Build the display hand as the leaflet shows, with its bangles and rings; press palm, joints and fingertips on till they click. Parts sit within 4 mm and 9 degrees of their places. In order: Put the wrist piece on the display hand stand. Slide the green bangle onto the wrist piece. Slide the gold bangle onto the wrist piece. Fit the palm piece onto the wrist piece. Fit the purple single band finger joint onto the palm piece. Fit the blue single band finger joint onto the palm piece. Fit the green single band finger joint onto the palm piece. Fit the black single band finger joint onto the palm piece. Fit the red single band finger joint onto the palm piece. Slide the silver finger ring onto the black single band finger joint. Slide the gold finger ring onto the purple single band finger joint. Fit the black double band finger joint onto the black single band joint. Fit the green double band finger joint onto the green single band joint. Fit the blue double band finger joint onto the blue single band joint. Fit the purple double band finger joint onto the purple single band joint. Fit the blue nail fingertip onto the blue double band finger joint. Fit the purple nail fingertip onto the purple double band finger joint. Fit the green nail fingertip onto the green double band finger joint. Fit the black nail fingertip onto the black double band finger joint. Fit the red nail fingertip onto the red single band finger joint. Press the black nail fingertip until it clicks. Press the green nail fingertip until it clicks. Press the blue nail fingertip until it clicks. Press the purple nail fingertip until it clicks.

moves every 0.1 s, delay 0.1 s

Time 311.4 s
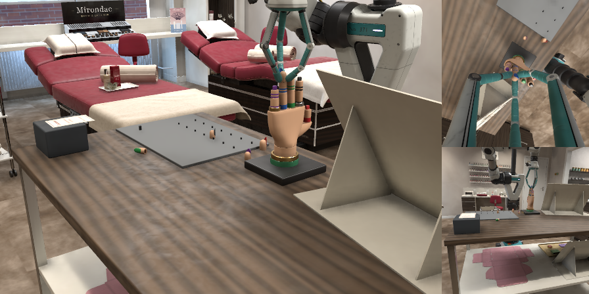C518 R533546511499600500581501559010t500487698i511505697m491504697e496473591

hold
Rt501511496m510494496
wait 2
R501502501
R501500501
R501498500
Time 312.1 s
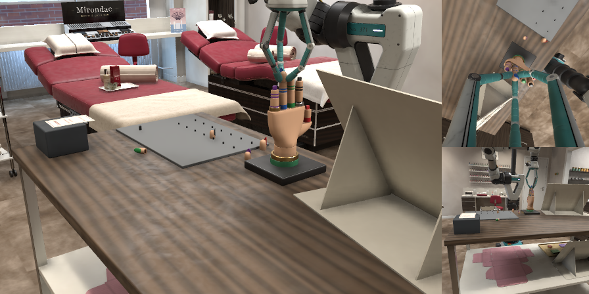C518 R533546512499600500581501559010t500487697i510505697m491504697e495473591

R502496500
R502495500
R503495500
R502495500
hold
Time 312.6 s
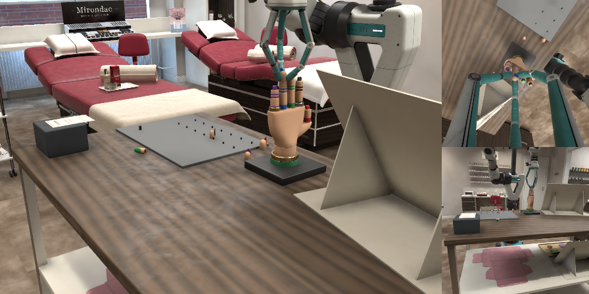C518 R533546512499600500581501559011t500487698i510506698m491505697e496472591

R502496500t501511497i485489493
hold
hold
hold
hold
hold
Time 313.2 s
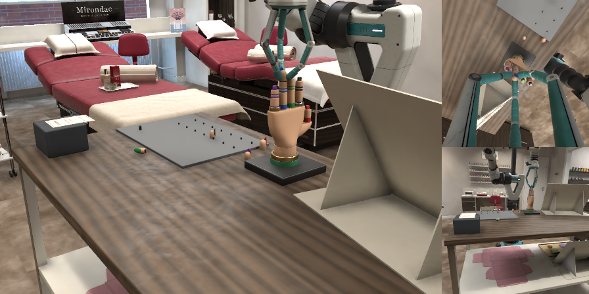C518 R533545512499600500581501559011t500487698i510505698m491504697e496472591

hold
hold
R502498500
R502499500
R502500500t501511496m511495496
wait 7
R502501501
R502502501
R502503501
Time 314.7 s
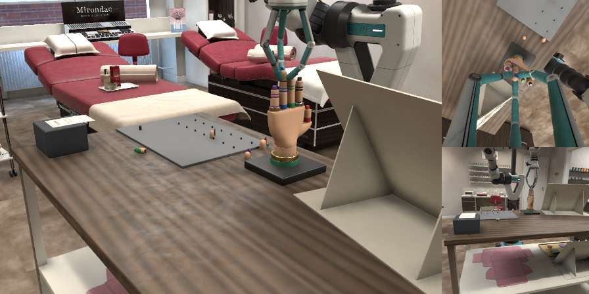C518 R534546512499600500581501559010t500487698i510505698m491505697e496472592

R501504500
R501505499
R501505499
R501505499
R501506500
